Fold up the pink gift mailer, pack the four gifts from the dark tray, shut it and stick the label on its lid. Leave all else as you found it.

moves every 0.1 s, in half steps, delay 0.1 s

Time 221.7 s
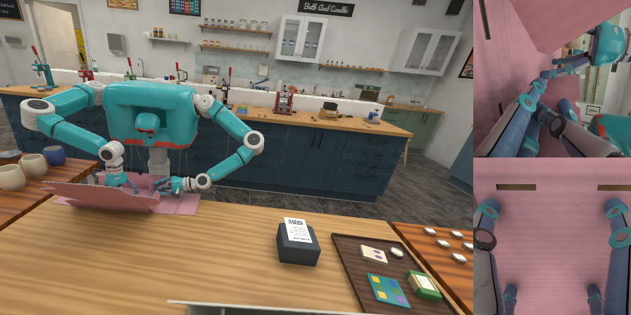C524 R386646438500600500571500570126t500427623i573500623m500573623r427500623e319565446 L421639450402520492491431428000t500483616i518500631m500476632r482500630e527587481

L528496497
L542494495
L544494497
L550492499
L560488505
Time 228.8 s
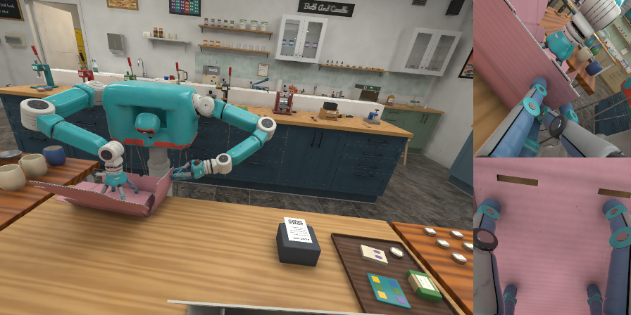C524 R386646438500600500572500569126t500427624i572500623m500572623r427500623e319565446 L441615447404521483479402496000t500483616i516500631m500476632r479500631e540575502

Rt500502500 L470484499i499500499r514500496
Ri501500500 L472486501i501500499r515500496
Rm500500499 L472490501i502500500r516500495
L472492499i503500500m500508498
L480492498i504500500m500509498r517500495
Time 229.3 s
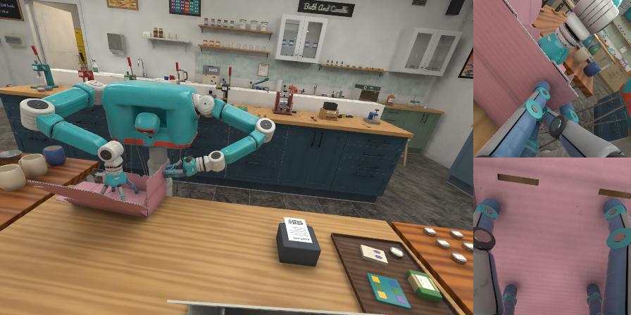C524 R386646438501600500572499569126t500428623i573500624m500572623r427500623e319565446 L434614447404521484479402496000t500483615i513500630m500474632r479500631e539576497

Li505500500m500511497r518500494
L494494500i505500500m500511498
Rt500501501 Lm500510498r519500494
Lt500497497i506500501m500511497r519500493
Rt500502501i501500499 Lm500513497r520500493
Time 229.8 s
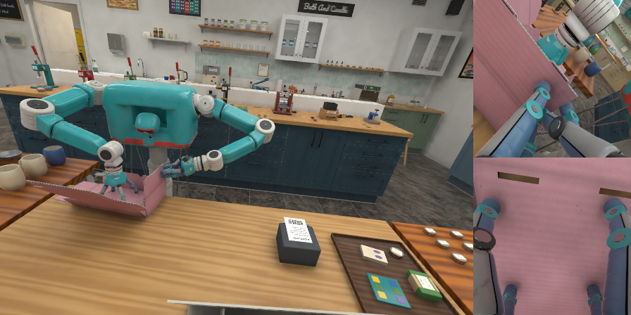C524 R386646438501600500572500569126t500427623i573500623m500572623r427500623e319565446 L433613447404522483478402496000t500481614i513500630m500473632r479500631e538576497

Li507500501m500514497
Rm500501500 Lt500497498i507500500m500515497
Rm500501501r503500501 L504494500500504502500i508500500m500516496r520500493
L516496502500508502500m500517496r521500493
L524498501500510504500m500517496
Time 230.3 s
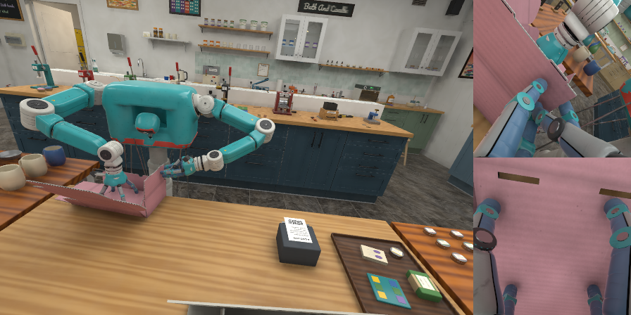C524 R385646438501600500572499569126t500427623i573500623m500573623r427500623e319565446 L434613448403522486478402497000t500480614i519500630m500476631r482500630e539575497

L526498501500510502500t500495495m500517496r519500493
L518498488502512502500i504500501m500513497
L505496470502516500500t500495496i497500500m500505499
Rm500499500r502500500 L497498460500518500500t500496497i496500500m500504499
L497498456500516500500i495500500m500503500
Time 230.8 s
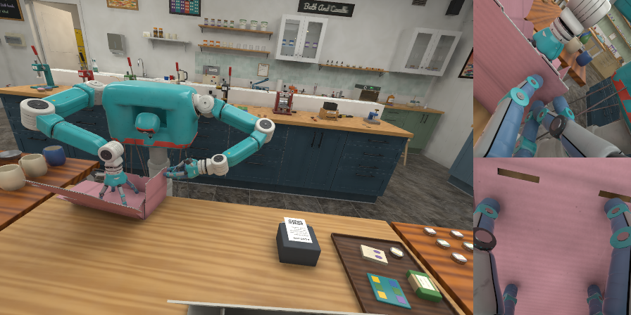C524 R386646438501600500572500569126t500427623i573500623m500574623r428500623e319565446 L438613443402521499479402500000t500481614i522500631m500476631r490500628e537576492

Rm500498500 L497498458500516500500m500506499r511500496
Rr501500501 L497498458500516500500t500496496i495500500r510500496
Ri500500501r500500501 L491496468500512500500m500507499r505500498
Rm500499500 L484492484t500496497i498500500m500505499r502500499
L480490492i501500500m500505499r503500499
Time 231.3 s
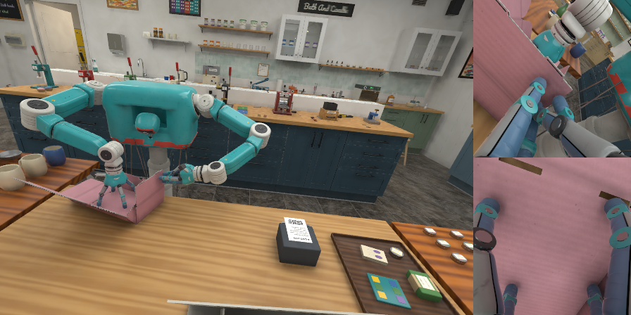C524 R386646438501600500572500569126t500427623i573500623m500572623r428500623e319565446 L436613436403521511479402502000t500481614i517500631m500475632r488500629e531578483

L478488495i500500499m500506499
L476490497t500495496m500505499r505500498
Rm500501500 L474492499t500495495i499500499m500504499r506500498
Rt500503501r500500499 L474492501t500495495i499500499r507500498e494498486
Rr500500499 L474490503t500495496i505500501e494496488
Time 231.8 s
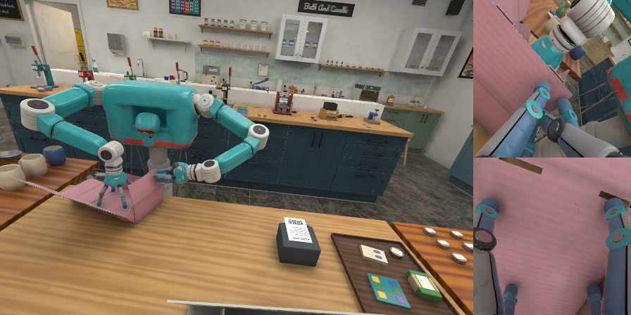C524 R386646438501600500572500569126t500427623i573500624m500572623r428500623e319565446 L430612436403521511479402502000t500480613i511500629m500474632r481500631e529578480

Rr499500500 L480492502t500498498
Ri499500499 Lm500506499
Lt500497497m500507499r498500500
Rm500502499 Lt500497498m500508499r494500502
Lm500508499
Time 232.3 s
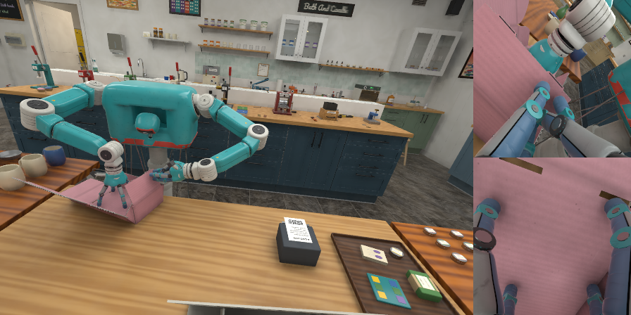C524 R385646438501600500572500570126t500427623i573500622m500572623r427500623e319565446 L427611436403521510479402502000t500480614i513500630m500475632r486500630e529578479

Ri499500501 L492498502m500509499r496500501
Rt500503501 L486498502m500510498
L480500502m500512498
Ri498500501 L478500505m500513497
L478500507m500513497
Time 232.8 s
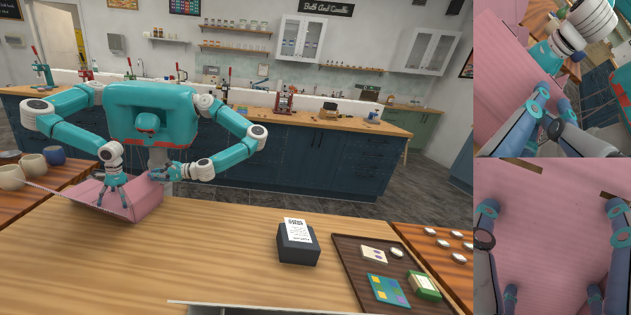C524 R385646438501600500572500570126t500427623i574500623m500572623r427500624e319565446 L424611436403521510479402502000t500482615i513500630m500476632r483500631e527579477

Rt500504501i498500501r500500499 L478500505m500514497
Rt500504502m500503500 L484500504m500514497
L490498502m500509498
Rt500504502 Lt500496497m500506499
Ri498500501
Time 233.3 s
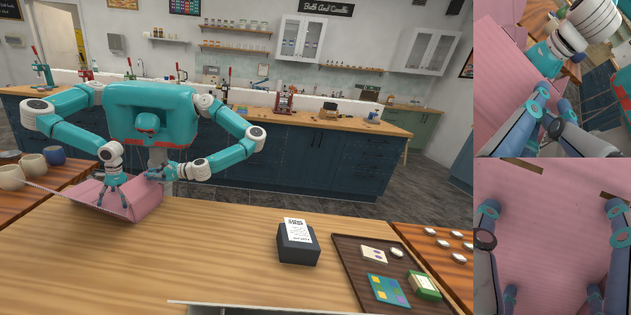C524 R385646438501600500572500570126t500428624i573500623m500572624r427500623e319565446 L421612436403521510479402502000t500482615i513500630m500477632r482500631e526580476

Rm500503498
Ri497500501 Lm500507498
Rr500500501 Lm500508498
Rt500503501m500504498
Ri497500502
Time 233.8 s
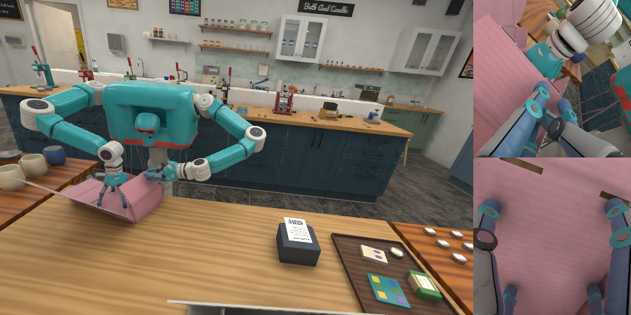C524 R385646438500600500572500570126t500428624i573500623m500572623r427500623e319565446 L421612436403521510479402502000t500482615i513500630m500477631r482500631e526580476

Lt500496497m500504499
hold
Rt500502501 Lm500503500
Lt500496497m500502500
Lm500504499
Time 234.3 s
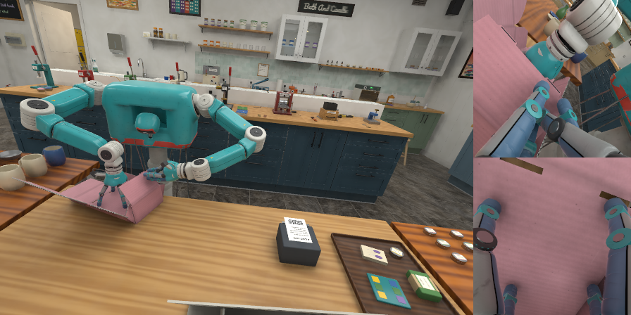C524 R385646438500600500572500570126t500428624i573500623m500572623r427500623e319565446 L421612436403521510479402502000t500482615i514500630m500476632r482500631e526580476

Lm500508498
Rt500502500r501500500
Rm500504498 Lm500506499
Rt500501500i496500501 Lm500507499
Lm500505499
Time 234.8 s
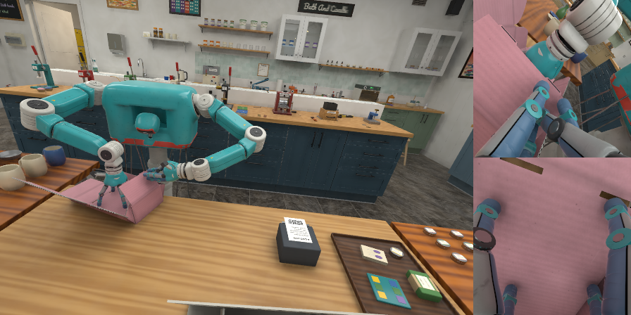C524 R385646438500600500572500570126t500428623i573500623m500572623r427500623e319565446 L421612436403521510479402502000t500481615i514500630m500477631r482500631e526580476

Lm500507499
Ri496500501r501500500 Lm500508499
Rt500502501
Lm500510498
Lt500496497i499500499m500507498
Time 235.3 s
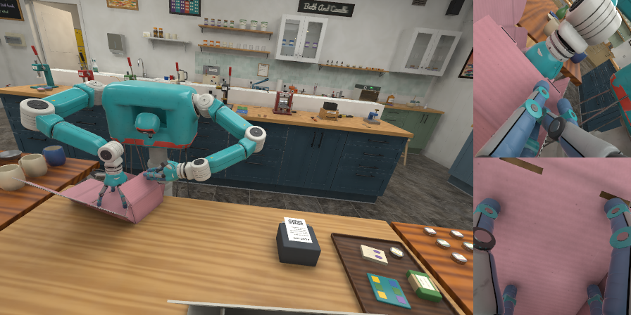C524 R385646438501600500572500570126t500427623i573500623m500572623r427500623e319565446 L421612436403521510479402502000t500483616i514500630m500477632r482500631e526580476

Rm500505499 Lt500494495m500506499
Rt500503501r501500501 L500498502t500496497i505500501m500505499
L516496498t500496497m500504499
L538498493t500494495m500506499
Ri496500502 L548498491t500496497m500505499
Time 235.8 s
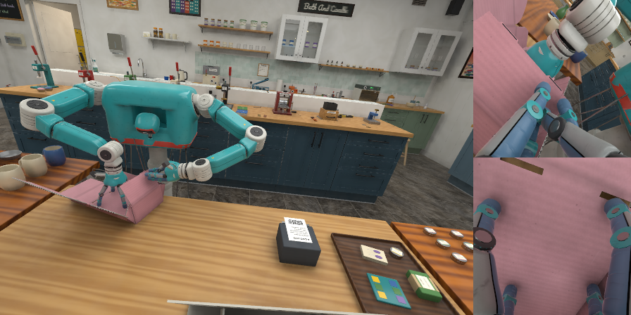C524 R385646438501600500572500570126t500428623i573500623m500572624r427500623e319565446 L425612436403521510479402502000t500482615i513500630m500476632r482500631e527580478

Rm500505497 L548498489t500496497m500505499
L550502489m500507499
L554508489m500506499
Rt500503502 L556510489t500496496i499500499m500505499e510494512
L554510487m500505499e508492510
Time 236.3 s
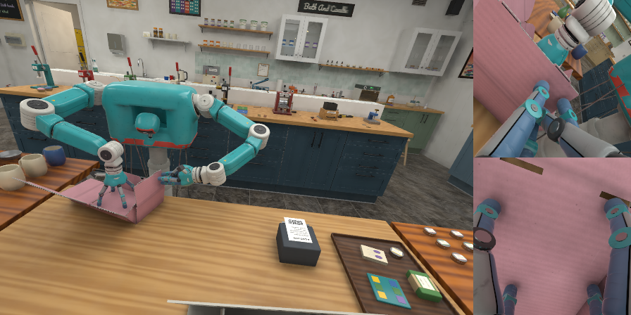C524 R385646438501600500572500570126t500428623i573500623m500573623r427500623e319565446 L439614433403521510479402502000t500482615i513500630m500475632r482500631e531578482

L554510487t500496497i505500501
Rt500503501 L556510487t500493494
Ri495500502 L556510487
L554508487t500497497i506500501
Rr502500501 L550496487500500494500t500497497m500508499
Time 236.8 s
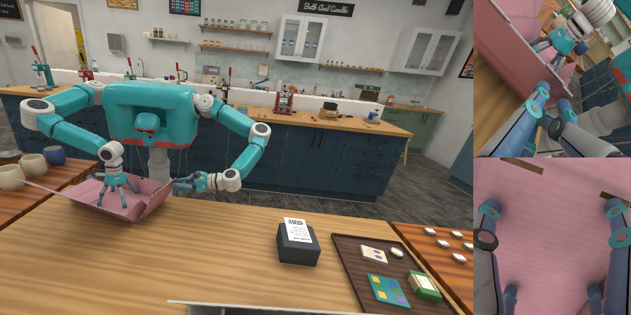C524 R385646438500600499572500570126t500428624i573500623m500573623r427500623e319565446 L454617429403521510479402502000t500480613i514500630m500474632r482500631e532578485

Rt500502501 L546476487498500486500t500497498
L544466485498500482500m500505499
Rt500502500r502500500 L540466485498500482500m500508498
Rt500501500 L528476491500500488500t500496497
L510488498m500505499
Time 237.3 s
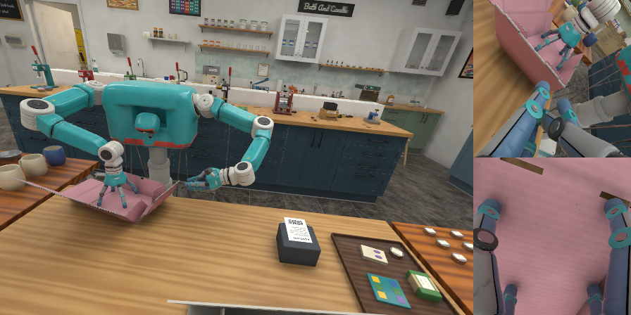C524 R385646438500600500572500570126t500428623i573500623m500573623r427500623e319565446 L465611425406534510466406503000t500481614i513500630m500476631r482500631e535569485

Lt500495496m500503500
Lt500494495
Lt500496497m500508499
Rt500501500 Lt500506504i511500502m500504499r494500501
Rr502500501 Lt500530515i527500502m500487499r477500501
Lt500556518i540500500m500466496r459500498
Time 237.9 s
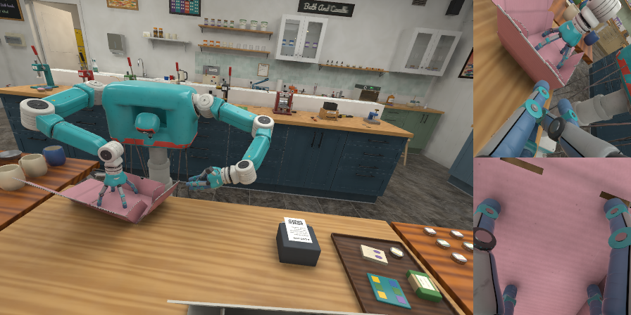C524 R385646438500600500572500570126t500428623i573500623m500573623r427500623e319565446 L465611425406534510466406503001t500488619i520500631m500474632r476500631e535569485

Lt500576508i547500495m500455492r453500493
Lt500562497i542500491m500464491r463500491
Rr502500502 Li530500491
Rt500501501 Lt500518494i518500493
Rm500505498 Lt500508497i510500495
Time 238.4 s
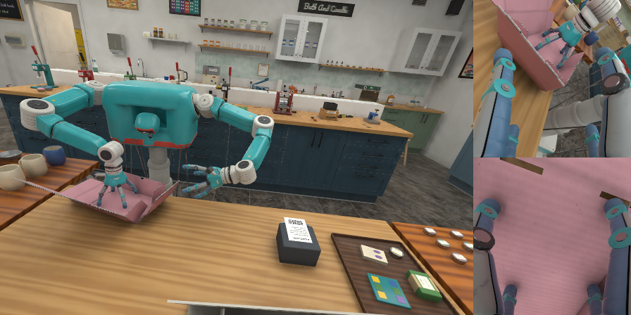C524 R385646438500600500572500570126t500427623i573500623m500573623r427500623e319565446 L465611425406534510466406503126t500568625i566500627m500429624r429500624e535569485

R500506506t500502501 L500496500i507500496
R500496504 L502486492498506494500i505500497
R500480502 L502472482496514486500i505500497
R500468500r502500500 L499464476496520482500i505500497
R498458498t500499499i501500499m500501499r500500499 L497462474496522482500i505500497
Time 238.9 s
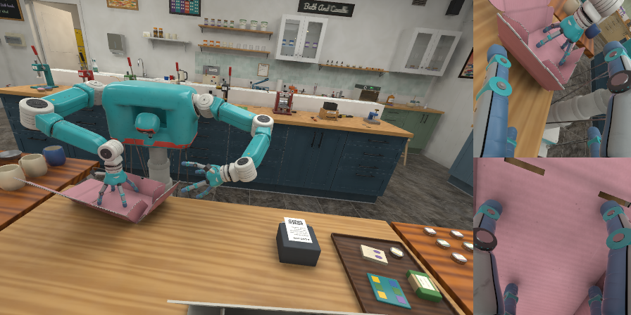C524 R385643438500600500571500570126t500429624i569500625m500577622r429500625e318563446 L466607422411542518459409508126t500572623i568500626m500427623r427500623e532566480

R500442498i503500498m500497501r498500498 L497462476496520484500i505500497
R502426500i504500499m500496502r498500499 L497462476496520484500i505500497
R502418500t500499500i503500499 L499462478496520482500i504500497
R500416500r499500500 L497464478494522482500i504500497
R500416502 L490472486492524484500i504500497
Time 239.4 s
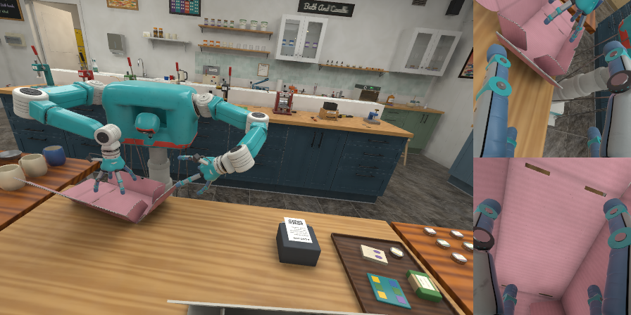C524 R385625437501600500571500570126t500427623i572500623m500573623r427500623e316552446 L466598415423556532448417521126t500572623i568500626m500427623r427500623e524561468

R500418502 L478482499488526486500i505500497e473476471
R486440506502510494500e468466509 L470488507486528486500i505500497
R466468513504524486500e436484515 L468490511486528486500i505500497
R454484513504530480500e424498520 L466490509484528486500i504500497
R454486515504530480500 L466490509484530486500i504500497
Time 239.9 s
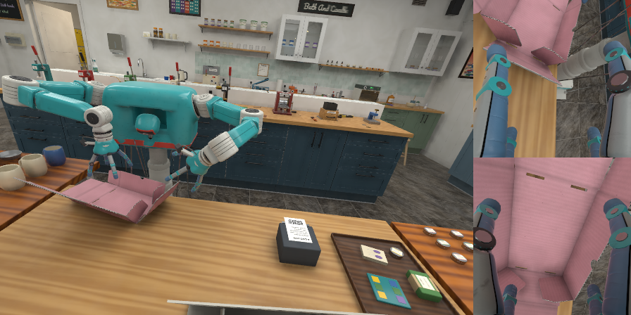C524 R380612439510600501580492559126t500427623i573500623m500573623r427500623e304545449 L459596416441570541447428545126t500572623i568500626m500427623r427500623e517555461

R456484513502530480500 L468488507486530486500i504500497
R456490515504530480500 L468494509486528484500i504500497
R456488513503530478500 L468488509484528486500i504500497
R454488515504530480500 L468488511486528486500i505500497
R454486515502530480500 L468490511486528486500i505500497
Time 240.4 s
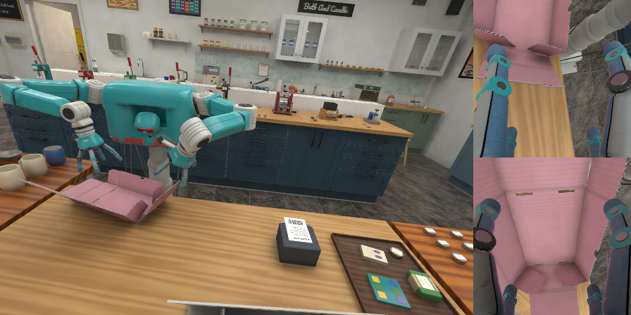C524 R368609442529596498590474534126t500427623i573500623m500573623r427500623e283546459 L450594418463582544454443568126t500572623i568500626m500427623r427500623e509550455

R456488513504530480500 L468492509486530486500i505500497
R460494507508528482500 L468490509486530486500i504500497
R464502497514524482500 L468488509484528486500i504500497
R466506491516522482500 L470496509486530492500i504500497
R466508489518524482500 L470506509488534498500i504500497
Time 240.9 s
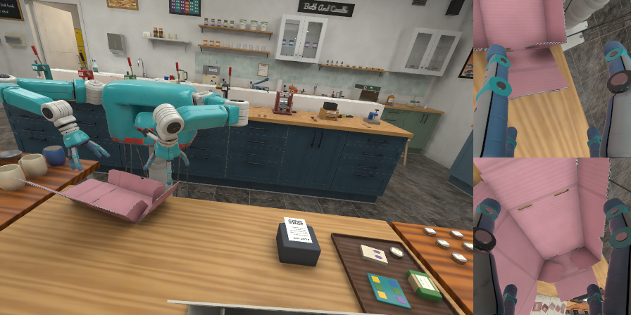C524 R358609443544590497589456508126t500427623i573500623m500573623r427500623e268548472 L442593420485591539470458586126t500572623i568500626m500427623r427500623e501547451

R466508491518524484500 L470512509490534502500i505500497
R466508493518522484500 L468512509490534504500i505500497
R466508495516522482500 L466512509488534506500i505500497
R466508493516524482500 L466512509488534504500i504500497
R468508493518524484500 L466512509490536504500i504500497
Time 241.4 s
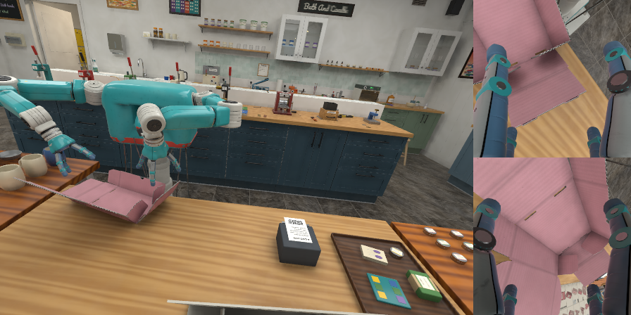C524 R349611440558581499580443481126t500427623i573500623m500573623r427500623e260552482 L434597421494594533501467594126t500572623i568500626m500427623r427500623e494548448

R468508491518522484500 L466512509490536504500i504500497
R468508491516522482500 L468512509488534504500i504500497
R466508493516524482500 L468512509488534504500i504500497
R468508495518524484500 L470512509490534504500i505500497
R468508493518522484500 L468514509490534504500i505500497
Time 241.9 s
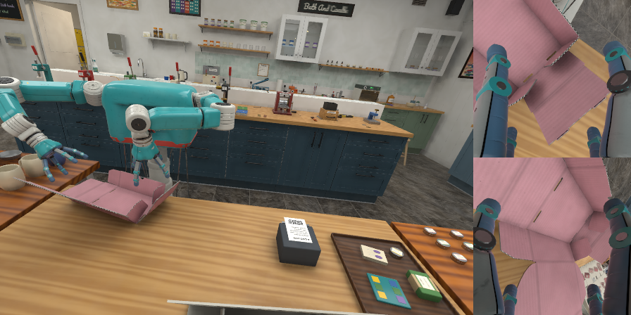C524 R340614438570571498562436455126t500427623i573500623m500573623r427500623e256555490 L425602423500597525533477591126t500572623i568500626m500427623r427500623e488550445

R468508491516522482500 L468514507488534504500i505500497
R468508491516524482500 L466514509488536504500i504500497
R468508493518524482500 L466512509490534504500i504500497
R468510495518522484500 L468512509490534504500i504500497
R468510493516522484500 L470512509488534504500i504500497
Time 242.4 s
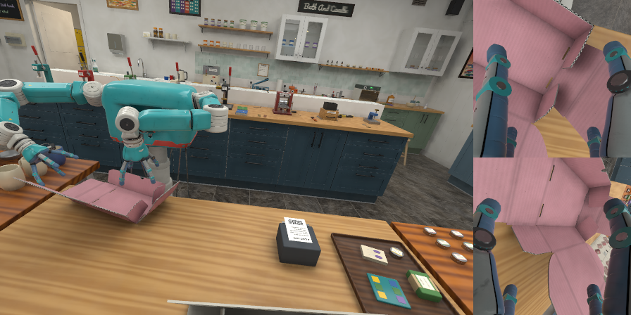C524 R331617435580559492540437433126t500427623i573500623m500573623r427500623e253558496 L416606424503599514562487577126t500572623i568500626m500427623r427500623e482552444

R470508493516522484500 L468512509488536506500i504500497
R480504496510516488500 L466512509490536506500i505500497
R492500500 L466514507490534504500i505500497
L468514507488534504500i505500497
R500496502500500500500 L472514509488534504500i504500497
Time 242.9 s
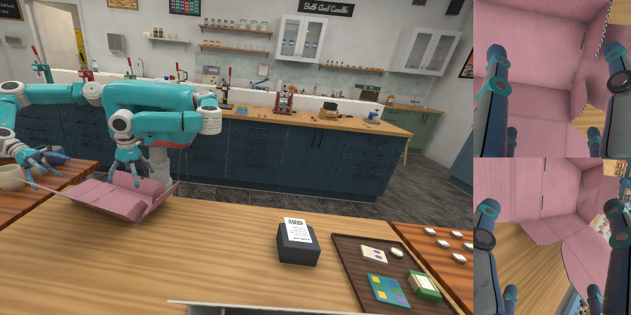C524 R327619433584553487526440425126t500427623i573500623m500573623r427500623e252560499 L407611425501600503585497553126t500572623i568500626m500427623r427500623e477555443

L482530506492522502500i504500497
L494552504i504500497
L500564502i504500497
L500566504i504500497
L500564504i505500497
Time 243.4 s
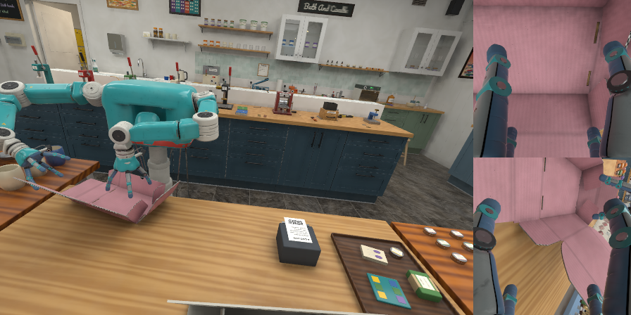C524 R327619433584553487526440425126t500427623i573500623m500573623r427500623e252560499 L405625426500600500589500545126t500572623i568500626m500427623r427500623e475562443

L500564502i505500497
L500566500i505500497
L500566502i504500497
L500544502i504500497
Li504500497
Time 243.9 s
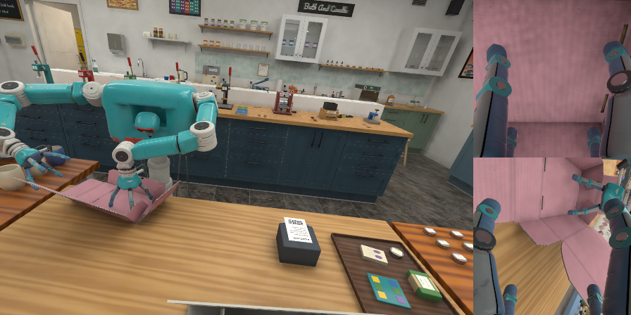C524 R327619433584553487526440425126t500427623i573500623m500573623r427500623e252560499 L405643426500600500589500545126t500572623i568500626m500427623r427500623e473572445

Li504500497
Li505500497
Li505500497
Rt500509504i495500503m500494502r506500502 Li505500497
Rt500537509i481500507m500478507r517500506 Li504500497
Rt500563504i462500509m500460508r535500509 Li504500497
Rt500579487i453500505m500452505r544500506 Li504500497
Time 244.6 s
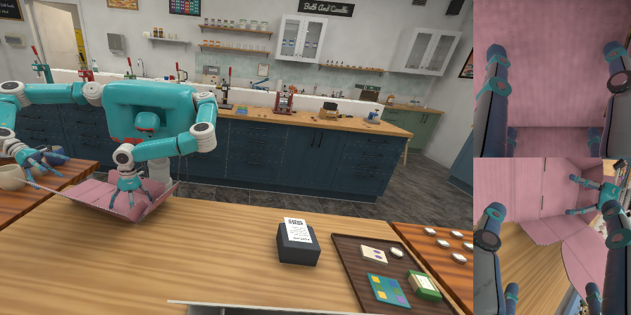C524 R327619433584553487526440425099t500449631i563500627m500562628r436500627e252560499 L405643426500600500589500545126t500572623i568500626m500427623r427500623e473572445

Rt500561480i465500502r541500502 Li504500497
Rm500480499 Li504500497
Rm500490499 Li505500497
Ri493500499m500498500 Li505500497
R500496500 L500498502i505500497
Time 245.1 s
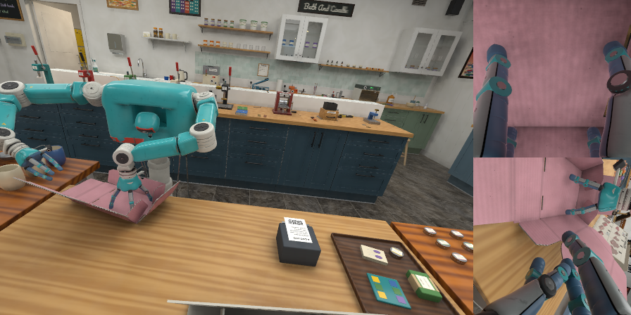C524 R327619433584553487526440425000t500518615i523500631m500524632r481500631e252560499 L405643426500600500589500545126t500572623i568500626m500427623r427500623e473572445

R502508486m500495499 L500502502i504500497
R505520468m500495499 L500508502i504500497
R507528458i499500500 L500512500i504500497
R505530458 L500512500i504500497
R505528460 L500508502i504500497
